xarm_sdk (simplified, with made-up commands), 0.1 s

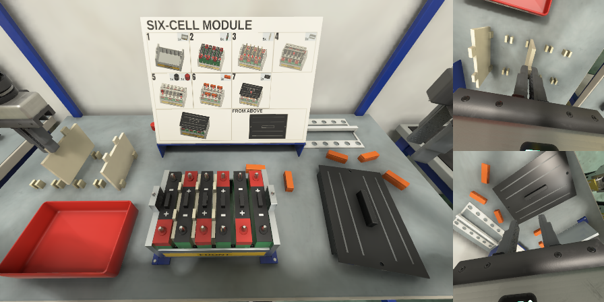R 320 -320 216, 0 0 -100, -90 44 0, 36. L 391 398 138, 0 0 -100, -1 100 0, 5. Base. Head 0 49. Camera 118 0 432, 66 0 -75, 0 -100 0
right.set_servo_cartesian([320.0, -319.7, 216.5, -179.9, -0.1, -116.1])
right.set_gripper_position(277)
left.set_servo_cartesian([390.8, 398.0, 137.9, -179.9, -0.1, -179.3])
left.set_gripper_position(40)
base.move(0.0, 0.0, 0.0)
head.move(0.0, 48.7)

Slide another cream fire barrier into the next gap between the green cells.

right.set_servo_cartesian([320.1, -319.9, 216.6, -179.9, -0.1, -116.1])
left.set_servo_cartesian([385.8, 383.0, 173.9, -180.0, -0.1, -179.4])
left.set_gripper_position(1)
